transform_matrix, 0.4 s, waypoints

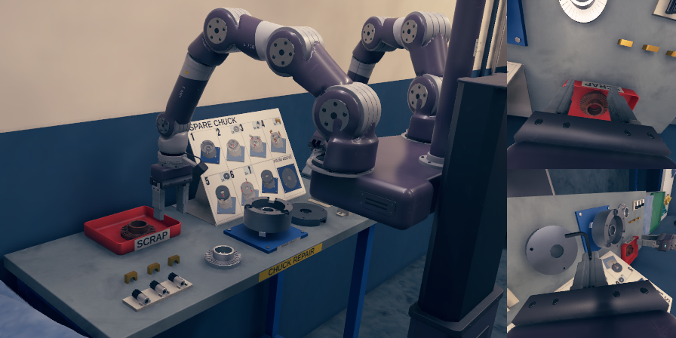R 388 -162 144, -2 71 -71, -1 71 71, 5. L 494 257 94, 1 1 -100, -3 100 1, 62. Base. Camera -486 1050 616, 64 -71 -30, -73 -68 7
right matrix: -1.000 -0.015 -0.017 0.388 -0.023 0.708 0.706 -0.162 0.002 0.706 -0.708 0.144; gripper: 0.005
left matrix: -1.000 -0.026 0.008 0.494 -0.026 1.000 0.005 0.257 -0.008 0.005 -1.000 0.094; gripper: 0.062
base: 0.000 0.000 0.000

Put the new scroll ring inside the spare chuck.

right matrix: -1.000 -0.014 -0.016 0.388 -0.022 0.708 0.706 -0.162 0.001 0.706 -0.708 0.144; gripper: 0.000
left matrix: -1.000 -0.025 -0.001 0.355 -0.025 1.000 0.003 0.212 0.001 0.003 -1.000 0.072
